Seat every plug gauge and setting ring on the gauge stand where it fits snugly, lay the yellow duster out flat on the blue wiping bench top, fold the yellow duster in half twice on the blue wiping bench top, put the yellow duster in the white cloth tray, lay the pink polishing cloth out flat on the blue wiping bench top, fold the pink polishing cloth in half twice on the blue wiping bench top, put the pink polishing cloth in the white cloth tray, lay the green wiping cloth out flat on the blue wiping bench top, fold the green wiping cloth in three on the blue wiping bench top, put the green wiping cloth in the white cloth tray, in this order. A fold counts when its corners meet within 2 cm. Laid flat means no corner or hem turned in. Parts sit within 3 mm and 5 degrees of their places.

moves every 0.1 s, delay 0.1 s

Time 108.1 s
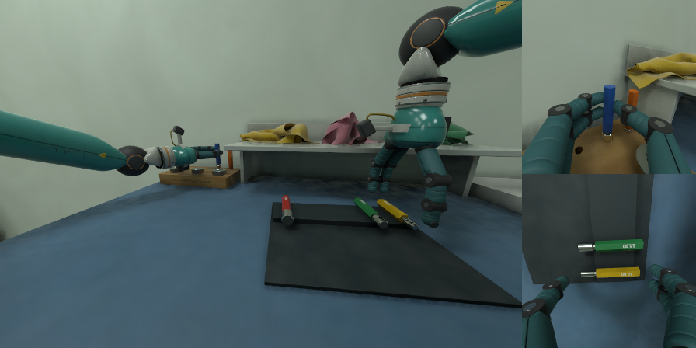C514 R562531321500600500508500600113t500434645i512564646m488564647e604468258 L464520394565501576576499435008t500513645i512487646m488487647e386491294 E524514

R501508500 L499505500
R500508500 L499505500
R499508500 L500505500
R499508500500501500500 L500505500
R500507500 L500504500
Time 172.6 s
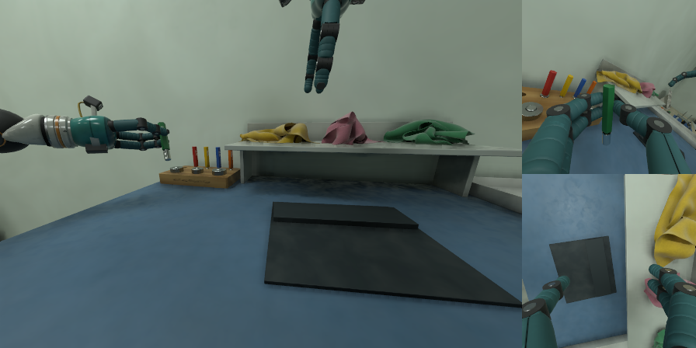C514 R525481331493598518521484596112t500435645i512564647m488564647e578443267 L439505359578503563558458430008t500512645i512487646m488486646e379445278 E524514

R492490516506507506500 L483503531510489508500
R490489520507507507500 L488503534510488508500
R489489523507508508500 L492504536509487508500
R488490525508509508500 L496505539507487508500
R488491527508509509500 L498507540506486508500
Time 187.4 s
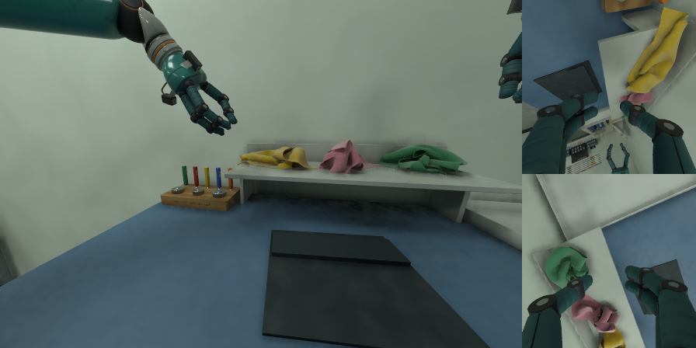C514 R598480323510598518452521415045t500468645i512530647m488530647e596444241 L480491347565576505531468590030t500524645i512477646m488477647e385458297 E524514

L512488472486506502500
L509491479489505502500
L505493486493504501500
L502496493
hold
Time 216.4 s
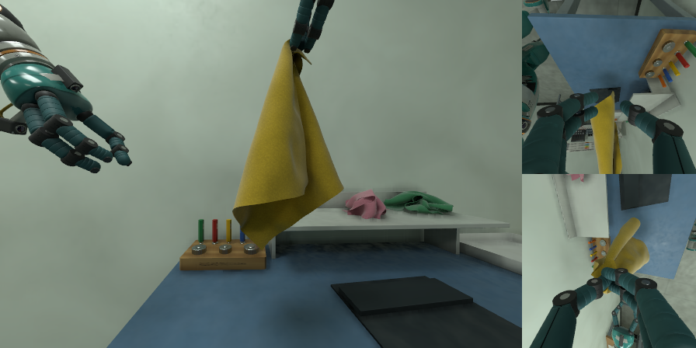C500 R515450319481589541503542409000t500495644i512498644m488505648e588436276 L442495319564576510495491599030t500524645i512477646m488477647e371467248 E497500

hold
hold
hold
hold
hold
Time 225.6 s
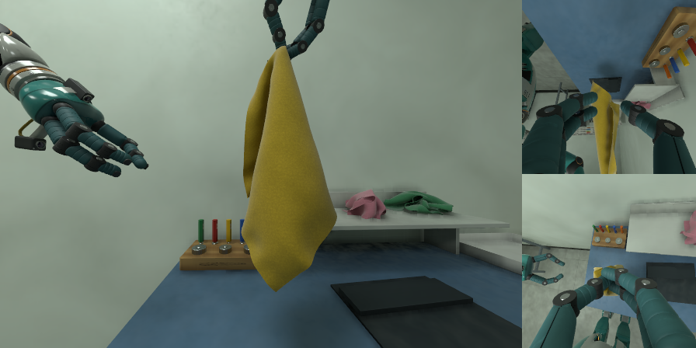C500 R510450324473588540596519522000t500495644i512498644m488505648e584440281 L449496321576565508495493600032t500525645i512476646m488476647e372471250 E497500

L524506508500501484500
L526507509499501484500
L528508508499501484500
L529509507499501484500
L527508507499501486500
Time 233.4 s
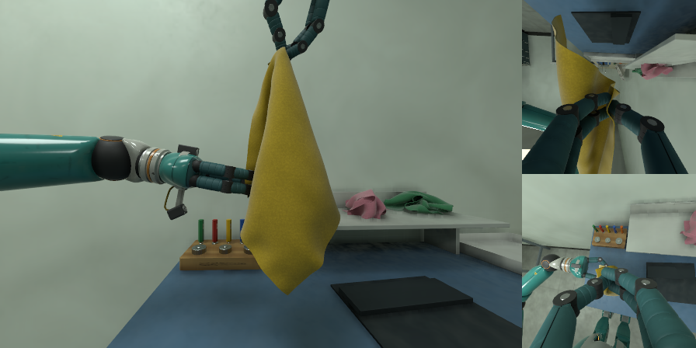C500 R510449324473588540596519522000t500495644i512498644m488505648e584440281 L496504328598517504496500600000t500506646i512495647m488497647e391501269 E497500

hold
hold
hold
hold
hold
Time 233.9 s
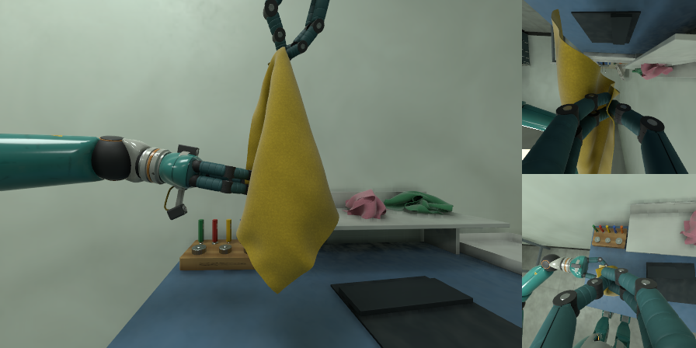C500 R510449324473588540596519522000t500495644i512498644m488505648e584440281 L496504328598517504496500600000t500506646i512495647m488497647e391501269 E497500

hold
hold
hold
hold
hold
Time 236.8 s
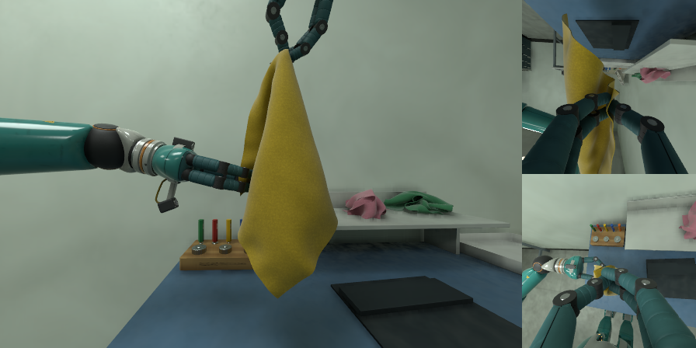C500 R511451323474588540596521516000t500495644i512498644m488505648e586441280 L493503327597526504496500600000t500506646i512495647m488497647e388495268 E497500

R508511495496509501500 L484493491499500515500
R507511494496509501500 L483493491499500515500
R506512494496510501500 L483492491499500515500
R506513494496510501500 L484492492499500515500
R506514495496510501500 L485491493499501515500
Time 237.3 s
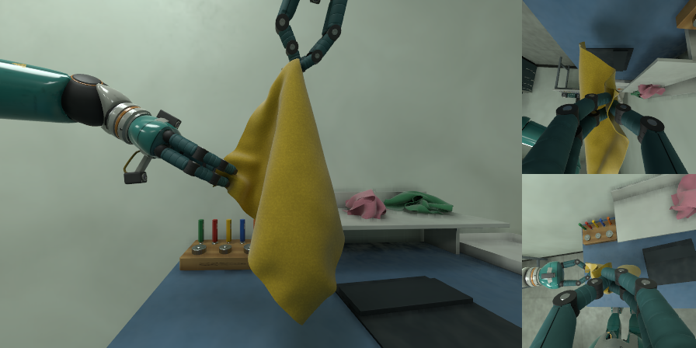C500 R515457320479590538597523498000t500495644i512498644m488505648e589443280 L484500322586550504496500600000t500506646i512495646m488497647e383478265 E497500

R505514495496510501500 L486490493499500515500
R504514495496509501500 L486490492500500515500
R503514495496509501500 L487490491500500515500e502474497
R503515495496510501500e505502499 L488490492499500514500
R503516495496510501500 L489490493499500514500
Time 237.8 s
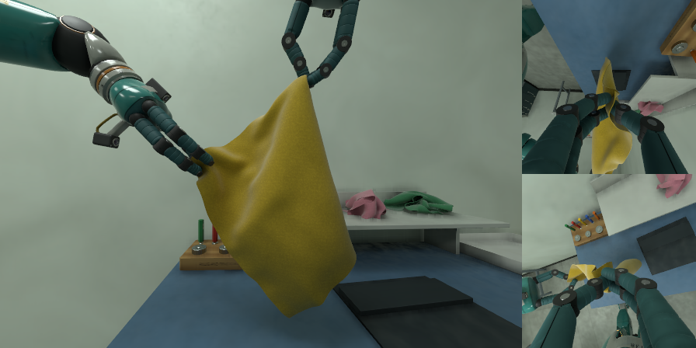C500 R518466317484593534594525477000t500495644i512498644m488505648e592445280 L475495318568574503496499600000t500506645i512495646m488497647e383462263 E497500

R502514495497510501500 L490489493499500515500
R501516495496510501500 L491490493499500516500
R500516495496509502500 L492489493499500515500
R500516495496509502500 L492488493499500514500
R499516496496510501500 L492488492499500515500
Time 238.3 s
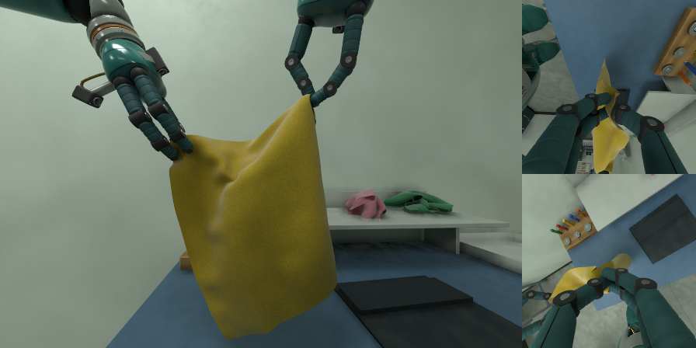C500 R519473315487594530588525460000t500495644i512498644m488505648e593446280 L470490314548588502496500600000t500506645i512495646m488497647e387454264 E497500

R498516496496509501500 L492489491499501515500
R499515496497508501500 L493490492499501513500
R499513496497507501500 L495492494500500511500
R499508498498505501500 L497495496500500508500
R499505499499503500500 L498497498500500505500
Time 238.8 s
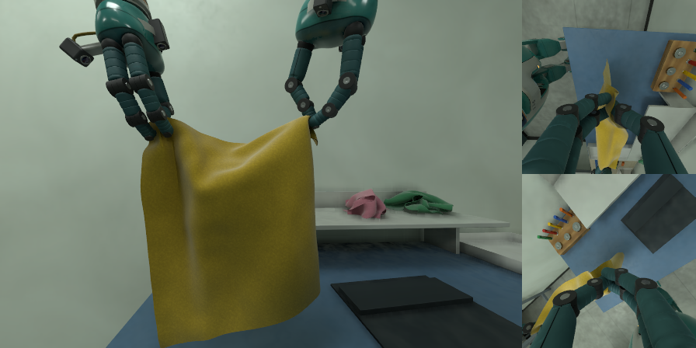C500 R518481312490596526580523445000t500495644i512498644m488505648e593449281 L465485310525597501496500600000t500505645i512495646m488497647e393446265 E497500

hold
L500499500
R500500500
hold
hold
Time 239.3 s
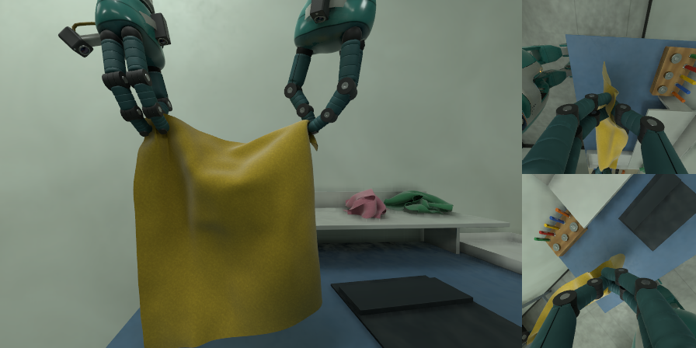C500 R518483312491596526579523443000t500495644i512498644m488505648e593449282 L464484310521598501496500600000t500505645i512495646m488497647e394445266 E497500

hold
hold
hold
hold
hold
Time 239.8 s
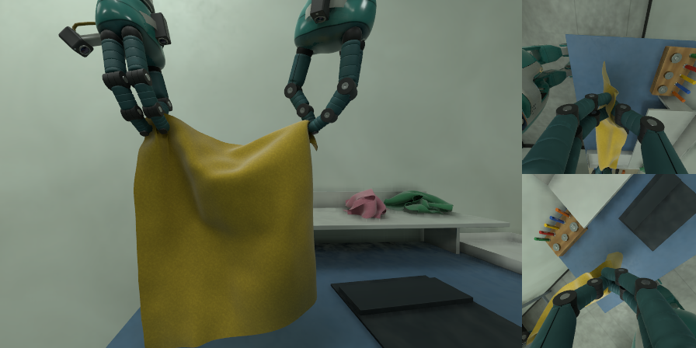C500 R518483312491596526579523443000t500495644i512498644m488505648e593449282 L465484310521598501496500600000t500505645i512495646m488497647e394445266 E497500

hold
hold
hold
hold
hold
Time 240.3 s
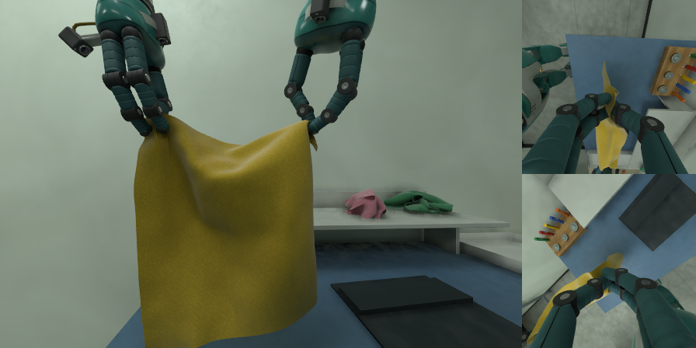C500 R518483312491596526579523443000t500495644i512498644m488505648e593449282 L465484310521598501496500600000t500505645i512495646m488497647e394445266 E497500

hold
hold
hold
hold
hold
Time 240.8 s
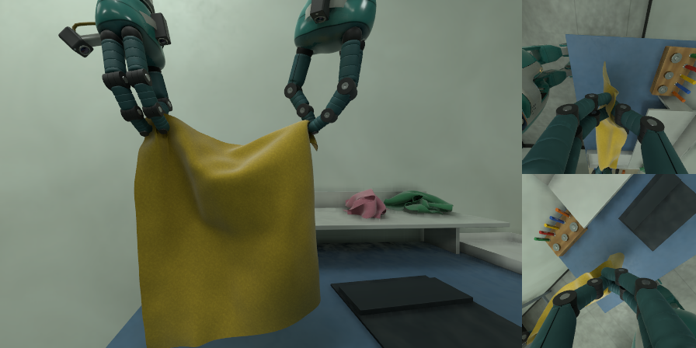C500 R518483312491596526579523443000t500495644i512498644m488505648e593449282 L465484310521598501496500600000t500505645i512495646m488497647e394445266 E497500

hold
hold
hold
hold
hold
hold
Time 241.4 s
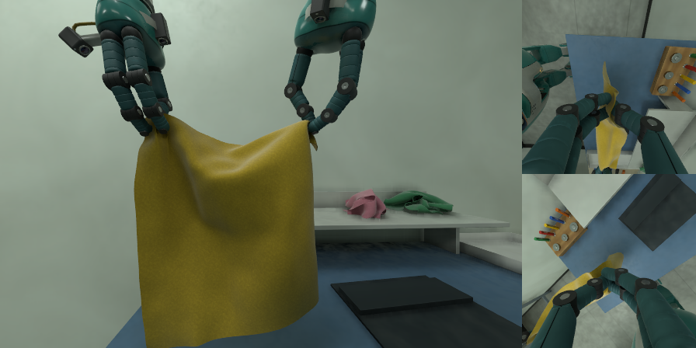C500 R518483312491596526579523443000t500495644i512498644m488505648e593449282 L465484310521598501496500600000t500505645i512495646m488497647e394445266 E497500

hold
E500501
E501516
E504544
E507576
E509598
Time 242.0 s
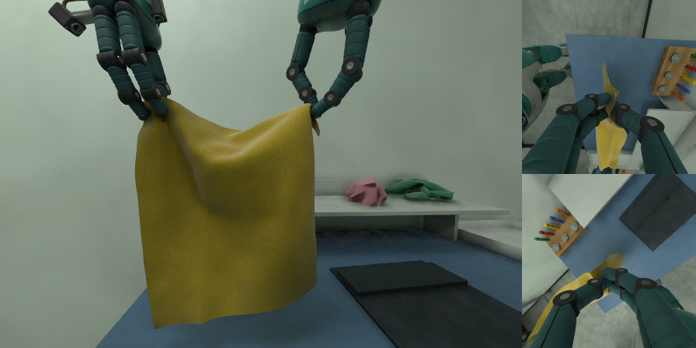C503 R514481306491596526579523443000t500495644i512498644m488505648e588447276 L460482304521598501496500600000t500505645i512495646m488497647e390442260 E498508

E509601
E507583
hold
hold
hold
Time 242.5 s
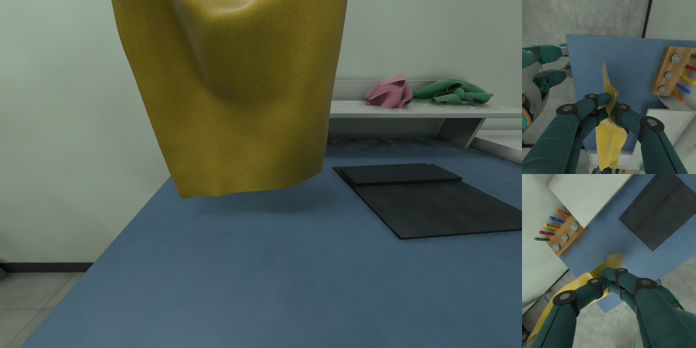C530 R526469313492596526576523440000t500495644i512498644m488505648e600436280 L473470313521598500500500600000t500505645i512495646m488497647e401431272 E500531

hold
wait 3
R500500501500501500500
R500500501500502500500 L500501501
R500500502500503501500 L499501503
R500500504500505501500 L499500505
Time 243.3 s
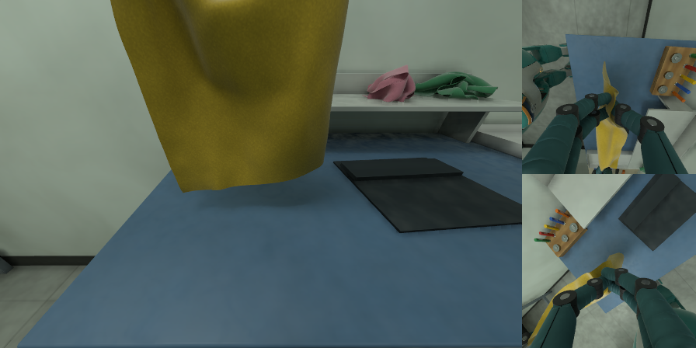C532 R523471308492596526575523438000t500495644i512498644m488505648e596437274 L469472308521598500501499600000t500505645i512495646m488497647e397432267 E500531

R500501507500507501500 L499500507501500500500
R499501508500508501500 L498501508
R499501509500510501500 L498502509502500500500
R499500510500511501500 L498501510
R498501510500512501500 L498501511502500500500
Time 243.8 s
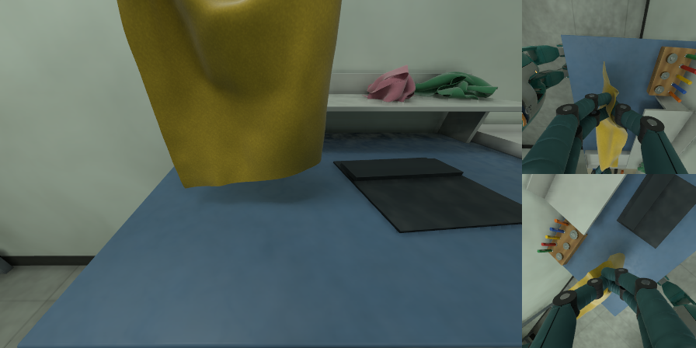C532 R523471311494596527565524428000t500495644i512498644m488505648e594437274 L469472312521598502501498600000t500505645i512495646m488497647e398433268 E500531

R498501510500512501500 L498501511502500500500
R498501510501512501500 L497501510502500500500
R498500511501512501500 L497501510502499500500
R498501511500512501500 L497502510502500500500
R499502511500513501500 L498502510502500500500
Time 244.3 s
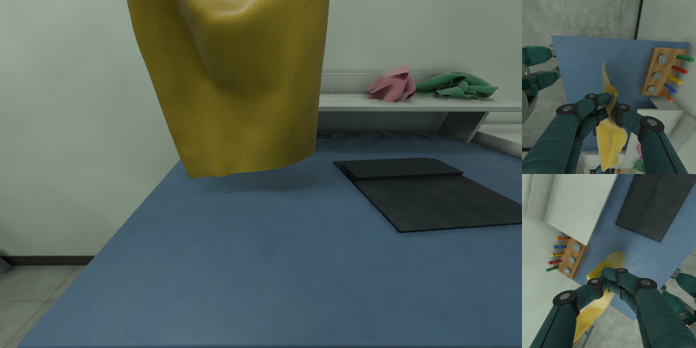C532 R522471318499596528545526415000t500495644i512498644m488505648e589436277 L467473318521598506501494600000t500505645i512495646m488497647e399434270 E500531

R499501511500513501500 L498501511502500500500
R499500511500512501500 L498501511502500500500
R499500511501512501500 L498501510502500500500e503498501
R499501511501512502500 L498500511502500500500
R499501511500512502500 L498500512502500500500
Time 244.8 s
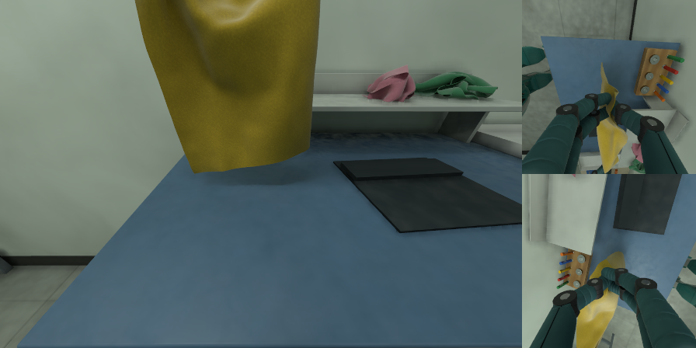C532 R522472323503596528526526407000t500495644i512498644m488505648e586436278 L466474324521597508501491600000t500505645i512495646m488497647e400435270 E500531

R500502511500512501500 L498502512502499501500
R499501511500512501500 L498502511502500500500
R500501511500512501500 L498500510502500500500
R500502510500511501500 L497501508502500500500
R500501508501509501500 L498501507
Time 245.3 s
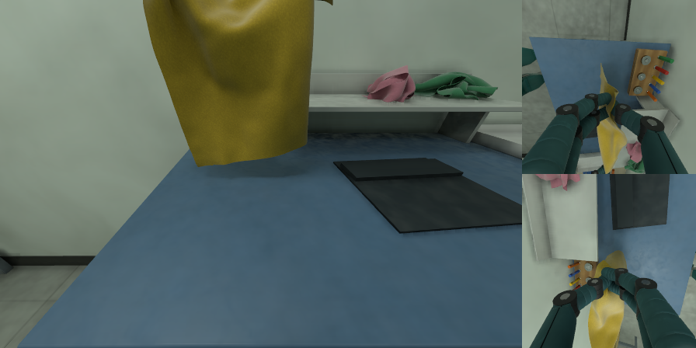C532 R525471335507596527504527404000t500495644i512498644m488505648e585434285 L469472335521597512500488599000t500505645i512495646m488497647e405433277 E500531

R500501507501507501500 L498500507501500500500
R500501505500505500500 L499500505
R499500503500504500500 L499500503
R498499502 L500500502501500500500
R499499501500501500500 L500500501
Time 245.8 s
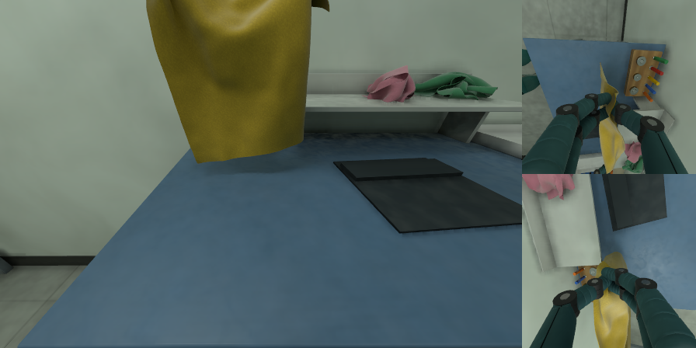C532 R524471338509596526491527404000t500495644i512498644m488505647e581434286 L468473338521597513500486599000t500505645i512495646m488497647e406434277 E500531

R500500500
hold
hold
hold
hold
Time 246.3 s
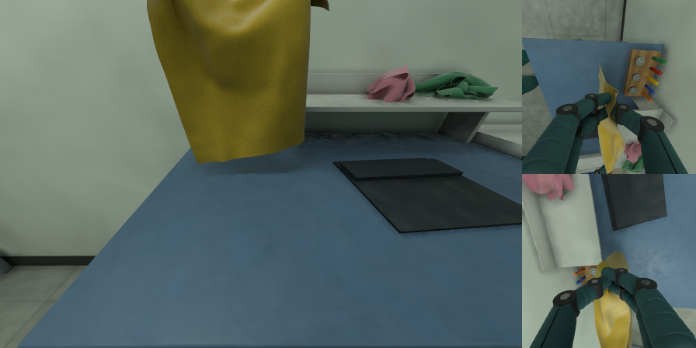C532 R524471338509596526491527404000t500495644i512498644m488505647e581434286 L468473338521597514501486599000t500505645i512495646m488497647e406434277 E500531

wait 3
R500501501 L500501501
R500502503500500501500 L500501503
R500504506 L500502508501500501500
R501506508 L501502512502500501500
R502507509500500501500 L501502514502500501500
R502508509 L501502515502499501500
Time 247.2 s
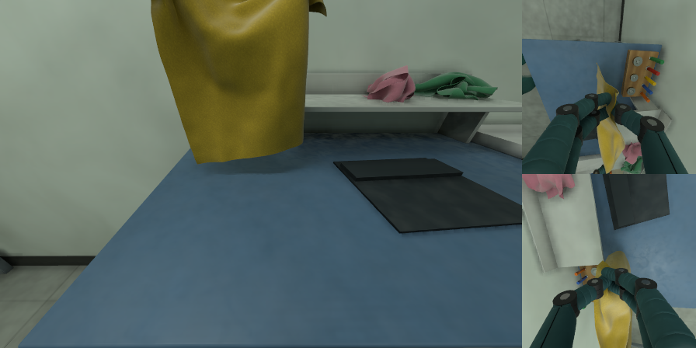C532 R524473340508596526491527404000t500495644i512498644m488505647e581435287 L468473341520597515501484599000t500505645i512495646m488497647e407434278 E500531

R501507509500500501500 L502502515502499501500
R501507509500499501500 L502503514503500501500
R501508509 L500504514503500501500
R501510509500500501500 L500506513502500501500
R501511506 L500508509502500501500
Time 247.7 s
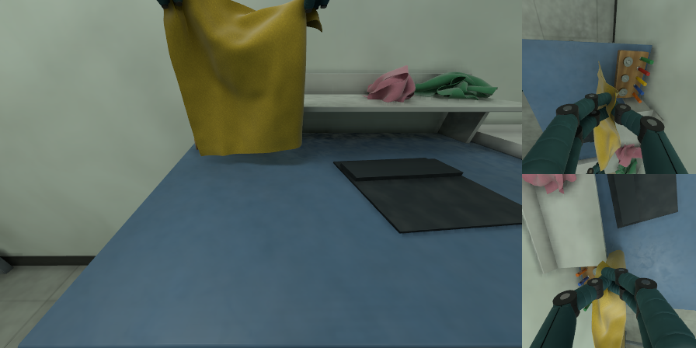C532 R525477345507596526491526404000t500495644i512498644m488505647e581438288 L468475349519596519501480598000t500505645i512495646m488497647e412435281 E500531

R501512503 L501509504
R500513501 L500510499
R499514499 L500512496
R500514495 L500513491
R501514491 L501513486
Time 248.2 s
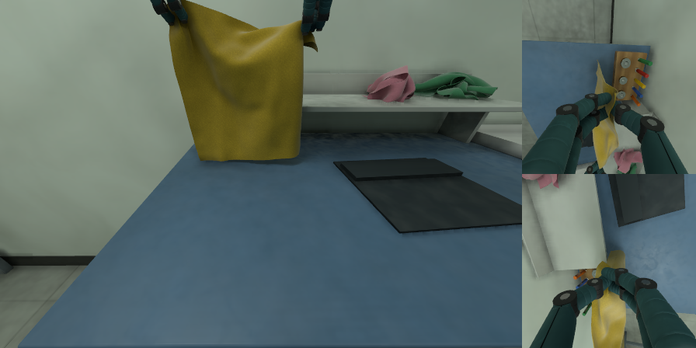C532 R525485347506596526491526404000t500495644i512498644m488505647e582442289 L469481351518596521501479598000t500505645i512495646m488497647e410438282 E500531

R500513487 L500512483
R500513486 L500512482
R500513486 L499512481
R500514485 L499513481
R500513484 L499513482
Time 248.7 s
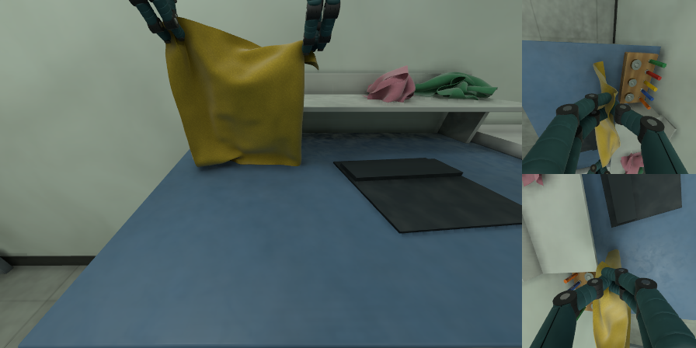C532 R525491341506596526491527404000t500495644i512498644m488505647e586445288 L469487342518596521501478598000t500505645i512495646m488497647e404439279 E500531

R500512484 L499514482
R500513485 L500514483499500500500e492500494
R500514485 L500513484
R500513486 L500512484
R500512487 L499513485
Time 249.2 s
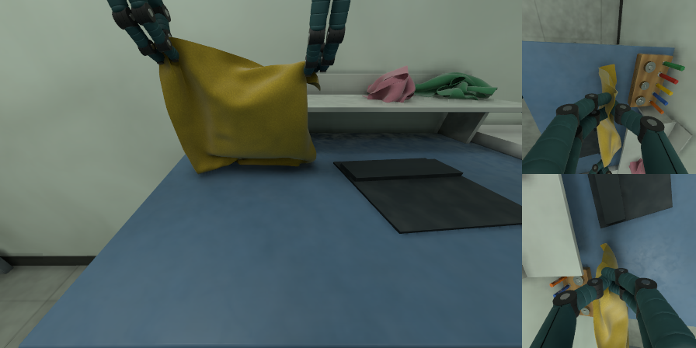C532 R525498332506596526491527404000t500495644i512498644m488505647e590448287 L468494333518596521501479598000t500505645i512495646m488497647e399440275 E500531

R499510489 L500510488
R500508491 L500509490
R500506494 L500507493
R500503496 L500504496
hold
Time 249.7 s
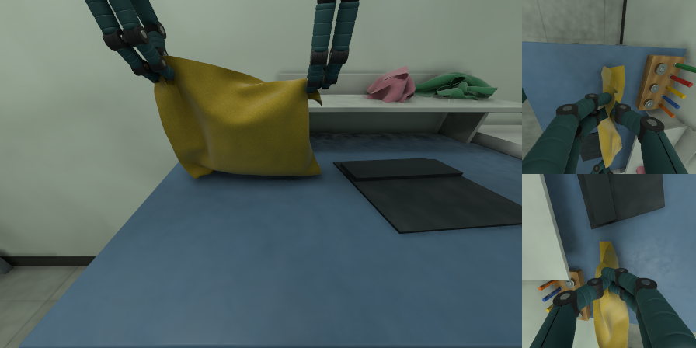C532 R525504326506596526491526404000t500495644i512498644m488505647e592450287 L468500326518596520501479598000t500505645i512495646m488497647e395442273 E500531

hold
R500500500
L501500500
R500501500
R500502499 L500502498
R500504497 L500504496
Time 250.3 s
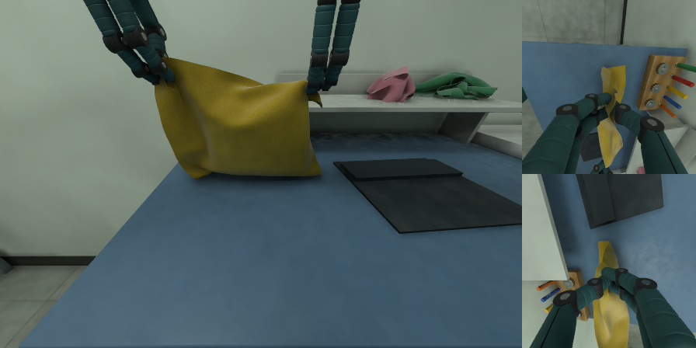C532 R525504326506596526491526404000t500495644i512498644m488505647e593450287 L468500326518596520501479598000t500505645i512495646m488497647e396442273 E500531

R500507493500500501500 L500507492501499501500
R500511489 L501510487
R501514485501499501500 L501514483501500501500
R501517482501499501500 L500518480501500502500
R501518480e508505497 L500520479
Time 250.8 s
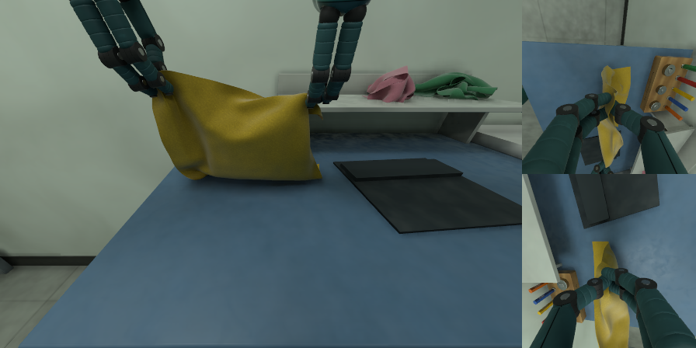C532 R525509321504596527491527404000t500495644i512498644m488505647e596453286 L469505320516596522500478597000t500505645i512495646m488497647e393443272 E500531

R500519478500500501500 L500520478501500502500
R500520479501500502500 L500519478501499502500
R500521479 L500520478501499502500
R500519479 L499520479
R501517479500499501500 L499520480501500501500
